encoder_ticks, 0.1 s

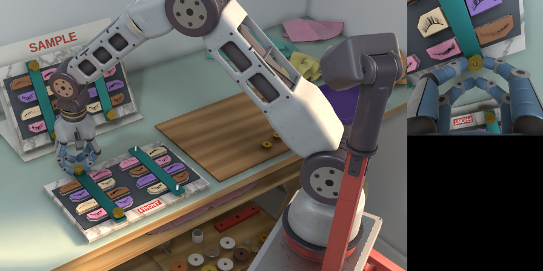R joints -7 41 95 -5 42 -35, 897 64 44, 5 -5 -100, 70 72 0, 20, tips 19 -17 146, 18 18 147, -18 7 143, -18 -7 143. Torso joints 383. Base. Camera 94 1056 1051, 34 -73 -59, -89 -46 5
1965,2513,3130,1996,2525,1649,20,19,-17,146,18,18,147,-18,7,143,-18,-7,143,383,0,0,2048

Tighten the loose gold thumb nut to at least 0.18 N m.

1964,2513,3129,1978,2542,1952,5,19,-7,142,18,1,141,-18,4,142,-18,-3,141,383,0,0,2048
